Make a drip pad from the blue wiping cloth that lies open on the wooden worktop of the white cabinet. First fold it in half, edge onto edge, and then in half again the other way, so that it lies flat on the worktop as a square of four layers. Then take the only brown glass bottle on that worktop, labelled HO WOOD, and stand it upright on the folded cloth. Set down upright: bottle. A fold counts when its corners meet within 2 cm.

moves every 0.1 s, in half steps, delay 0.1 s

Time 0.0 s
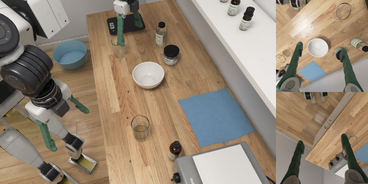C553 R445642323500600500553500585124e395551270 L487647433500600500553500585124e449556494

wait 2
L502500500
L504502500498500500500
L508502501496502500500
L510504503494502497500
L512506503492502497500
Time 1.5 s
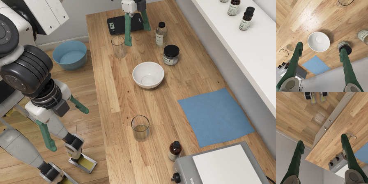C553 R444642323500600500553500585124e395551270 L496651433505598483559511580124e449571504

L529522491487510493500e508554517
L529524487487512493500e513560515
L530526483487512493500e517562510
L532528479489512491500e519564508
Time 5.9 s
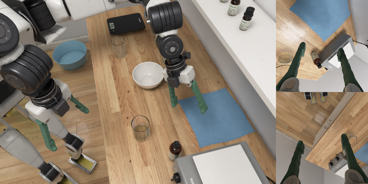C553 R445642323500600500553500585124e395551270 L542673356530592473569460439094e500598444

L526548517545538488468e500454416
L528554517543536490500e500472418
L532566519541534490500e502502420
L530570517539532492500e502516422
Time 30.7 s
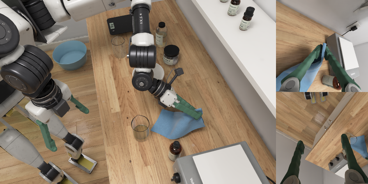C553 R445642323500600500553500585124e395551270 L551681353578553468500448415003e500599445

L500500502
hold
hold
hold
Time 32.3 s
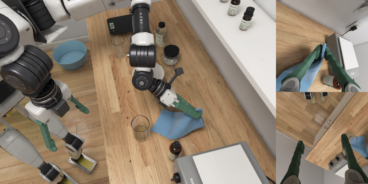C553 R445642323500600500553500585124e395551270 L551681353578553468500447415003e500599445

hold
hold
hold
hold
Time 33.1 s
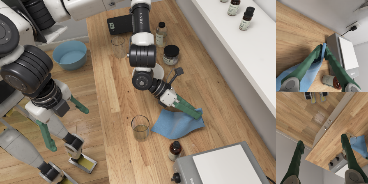C553 R445642323500600500553500585124e395551270 L551681353578553467500447415003e500599445

hold
hold
hold
hold
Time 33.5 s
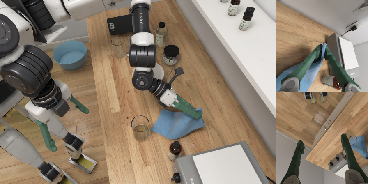C553 R445642323500600500553500585124e395551270 L551681353578553467500447415003e500599445

hold
hold
hold
hold
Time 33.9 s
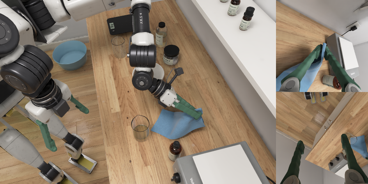C553 R445642323500600500553500585124e395551270 L551681353578553467500447415003e500599445

hold
L511512489502508504500
L524524478501516508500e498518522
L530528483499516508500e497526528
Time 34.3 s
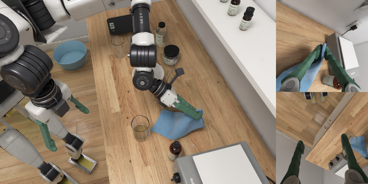C553 R444642323500600500553500585124e395551270 L553683351576555465498448414003e500601446

L533528493499514506500e497528528
L534528505502510504500e498518520
L531532515504506504500e499510510
L528532519506502503500
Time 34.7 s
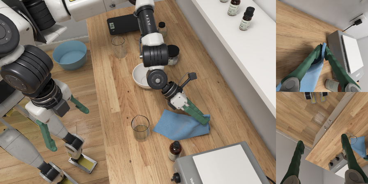C553 R445642323500600500553500585124e395551270 L560689351570559460494449414003e499605450

L526532523508500503500
L524532526512500505500
L523530528516498506500
L522526526518498504500
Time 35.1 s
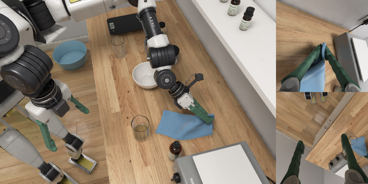C553 R445642323500600500553500585124e395551270 L566696356568564464495455411003e500606448

L520524522518500504500e503514486
L518520518516500504500e503516490
L519516516512498501500e503506488
L513506509
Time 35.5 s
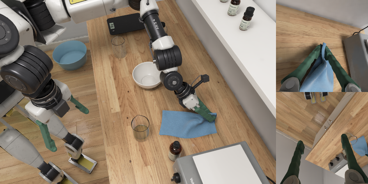C553 R445642323500600500553500585124e395551270 L570701361567569472496466406003e500608446

hold
hold
hold
hold
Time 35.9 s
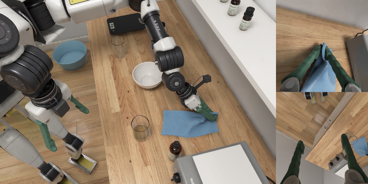C553 R444642323500600500553500585124e395551270 L571702361567569473496467406003e500608445

hold
hold
hold
hold
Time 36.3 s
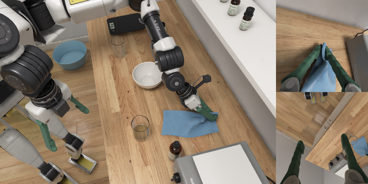C553 R445642323500600500553500585124e395551270 L571702361567569473496467406003e500608445

hold
hold
hold
hold
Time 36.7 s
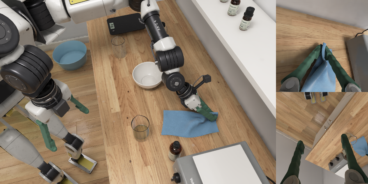C553 R445642323500600500553500585124e395551270 L571702361567569473496467406003e500608445

hold
hold
hold
hold
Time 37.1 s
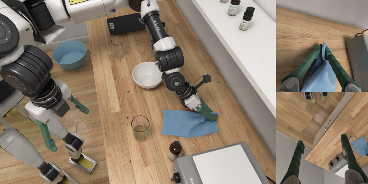C553 R445642323500600500553500585124e395551270 L571702361567569473496467406003e500608445

hold
hold
hold
hold
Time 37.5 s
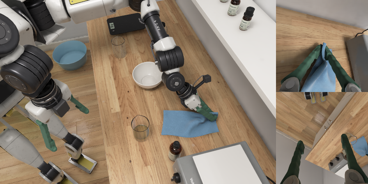C553 R445642323500600500553500585124e395551270 L571702361567569473496467406003e500608445

hold
hold
hold
hold
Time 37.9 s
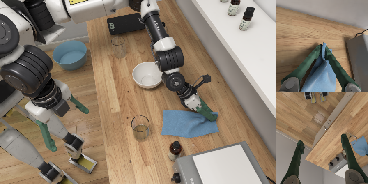C553 R445642323500600500553500585124e395551270 L571702361567569473496467406003e500608445

hold
hold
hold
hold
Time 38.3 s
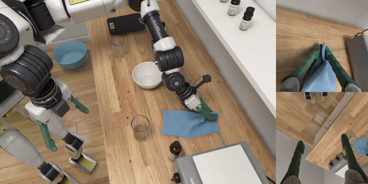C553 R445642323500600500553500585124e395551270 L571702361567569473496467406003e500608445

hold
hold
hold
hold
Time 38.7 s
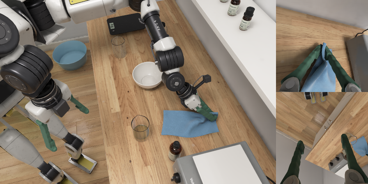C553 R445642323500600500553500585124e395551270 L571702361567569473496467406003e500608445

hold
hold
hold
hold
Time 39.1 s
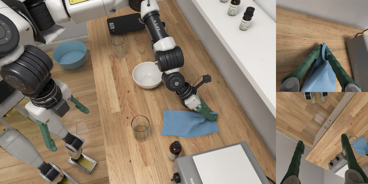C553 R445642323500600500553500585124e395551270 L571702361567569473496467406003e500608445

hold
hold
hold
hold
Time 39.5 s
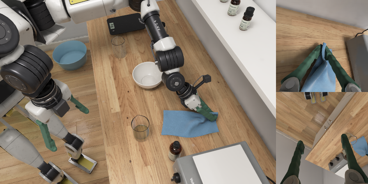C553 R445642323500600500553500585124e395551270 L571702361567569473496467406003e500608445

hold
hold
hold
hold
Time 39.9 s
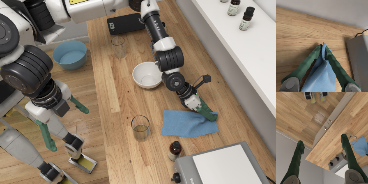C553 R445642323500600500553500585124e395551270 L571702361567569473496467406003e500608445

hold
hold
hold
hold
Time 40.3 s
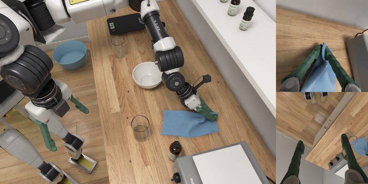C553 R445642323500600500553500585124e395551270 L571702361567569473496467406003e500608445

hold
hold
hold
hold
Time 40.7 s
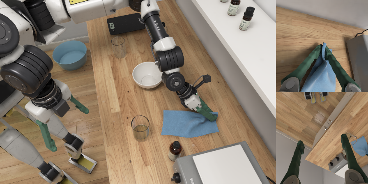C553 R445642323500600500553500585124e395551270 L571702361567569473496467406003e500608445

hold
hold
hold
hold
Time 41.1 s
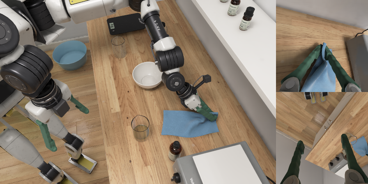C553 R445642323500600500553500585124e395551270 L571702361567569473496467406003e500608445

hold
hold
hold
hold
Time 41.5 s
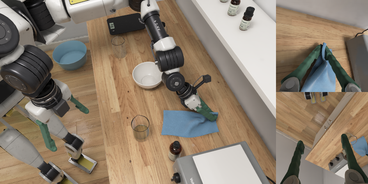C553 R445642323500600500553500585124e395551270 L571702361567569473496467406003e500608445

hold
hold
hold
hold
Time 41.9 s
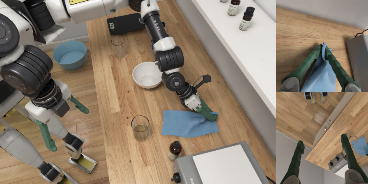C553 R445642323500600500553500585124e395551270 L571702361567569473496467406003e500608445

hold
hold
hold
hold
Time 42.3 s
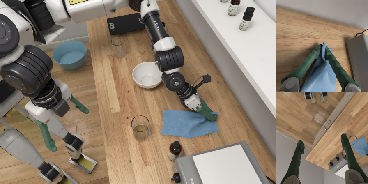C553 R445642323500600500553500585124e395551270 L571702361567569473496467406003e500608445

hold
hold
hold
hold
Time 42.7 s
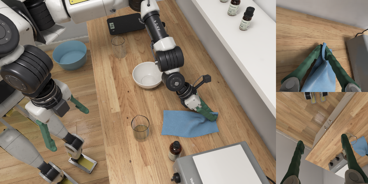C553 R445642323500600500553500585124e395551270 L571702361567569473496467406003e500608445

hold
hold
hold
hold
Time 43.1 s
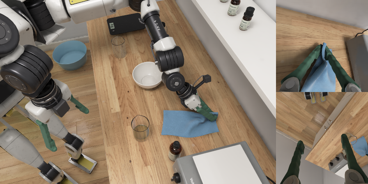C553 R445642323500600500553500585124e395551270 L571702361567569473496467406003e500608445

hold
hold
hold
hold
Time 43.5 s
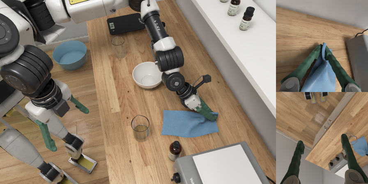C553 R445642323500600500553500585124e395551270 L571702361567569473496467406003e500608445

hold
hold
hold
hold
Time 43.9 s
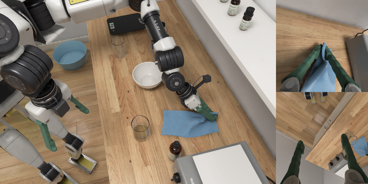C553 R445642323500600500553500585124e395551270 L571702361567569473496467406003e500608445

hold
hold
hold
hold
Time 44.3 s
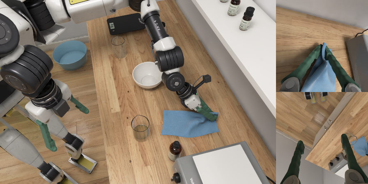C553 R445642323500600500553500585124e395551270 L571702361567569473496467406003e500608445

hold
hold
hold
hold
